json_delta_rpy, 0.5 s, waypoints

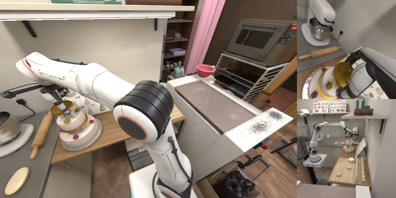R 560 452 1192, 0 0 -100, 85 52 0, 102, tips 21 5 177, 34 129 178, 9 129 178, -14 61 79, -31 60 72. Base. Camera 20 129 1599, 70 -26 -66, -35 -94 0

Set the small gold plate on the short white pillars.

{"arm": {"position": {"x": 0.0, "y": -1.5, "z": -0.2}, "grip": 0.64, "thumb": {"thumb_x": 0.5, "thumb_y": 9.1, "thumb_z": 0.4}, "index": {"index_x": -0.8, "index_y": -3.7, "index_z": -0.4}, "middle": {"middle_x": -0.1, "middle_y": -3.9, "middle_z": -0.5}, "ring": {"ring_x": -0.2, "ring_y": 0.4, "ring_z": -0.3}, "little": {"little_x": 0.6, "little_y": 0.0, "little_z": 0.0}}, "base": {"forward": 0.0, "left": -0.1, "turn_left": 0.0}}
